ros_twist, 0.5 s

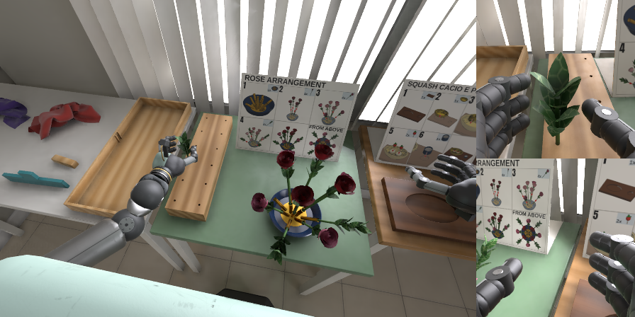R 539 -409 254, 85 36 -38, 38 -93 -2, 66, tips 0 -43 145, 23 41 146, 0 41 146, -23 41 146. L 561 282 165, 95 0 -32, -3 -100 -9, 52, tips 0 36 145, 23 -33 147, 0 -34 147, -23 -33 146. Base. Camera 125 13 739, 59 11 -80, 18 -98 0

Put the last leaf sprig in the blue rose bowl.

right_twist: {linear: {x: 0.000, y: 0.000, z: 0.000}, angular: {x: 0.00, y: 0.00, z: 0.00}}
right_gripper: {position: 0.067}
right_thumb: {thumb_x: 0.000, thumb_y: 0.000, thumb_z: 0.000}
right_index: {index_x: 0.000, index_y: 0.000, index_z: 0.000}
right_middle: {middle_x: 0.000, middle_y: 0.000, middle_z: 0.000}
right_ring: {ring_x: 0.000, ring_y: 0.000, ring_z: 0.000}
left_twist: {linear: {x: 0.010, y: -0.001, z: -0.005}, angular: {x: 0.00, y: 0.00, z: 0.00}}
left_gripper: {position: 0.032}
left_thumb: {thumb_x: 0.000, thumb_y: -0.015, thumb_z: 0.000}
left_index: {index_x: 0.000, index_y: 0.018, index_z: 0.000}
left_middle: {middle_x: 0.000, middle_y: 0.017, middle_z: 0.000}
left_ring: {ring_x: 0.000, ring_y: 0.014, ring_z: 0.000}
cmd_vel: {linear: {x: 0.000, y: 0.000}, angular: {z: 0.000}}
